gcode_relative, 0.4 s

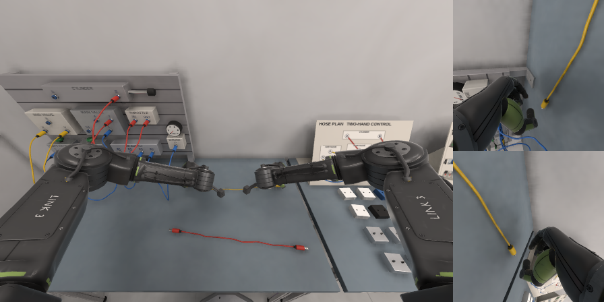R 546 -252 896, 3 -71 -71, 100 5 -1, 13, tips 17 27 107, 17 67 108, 6 43 74, -10 41 65, -21 39 59. L 547 185 900, 10 70 -70, -99 15 0, 13, tips 18 -27 107, 17 -67 108, 6 -44 74, -10 -40 66, -21 -39 59. Base. Head 0 40. Camera 110 -1 1440, 76 0 -65, 0 -100 0

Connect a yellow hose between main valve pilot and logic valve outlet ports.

T1 G91 G1 X0.8 Y1.1 Z-31.5 A0.0 B-0.2 C-0.2 S12.8
T2 G91 G1 X1.6 Y13.3 Z-37.0 A0.0 B0.0 C0.0 S12.8
